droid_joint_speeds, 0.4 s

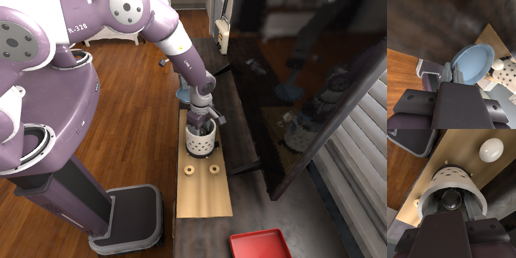R joints -21 48 23 78 0 30 -112, 482 -31 1013, 1 0 -100, 73 68 0, 51. L joints 27 48 27 83 45 35 -51, 457 287 998, 11 -40 -91, 25 -87 41, 7. Torso joints 905. Base. Camera 396 -478 1540, 9 66 -74, 99 -14 -1

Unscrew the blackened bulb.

[0.01, 0.00, 0.01, -0.02, 0.03, 0.01, 2.04, 0.45, 0.00, 0.00, 0.00, 0.00, 0.00, 0.00, 0.00, 0.95, 0.000, 0.000, 0.000, 0.000]
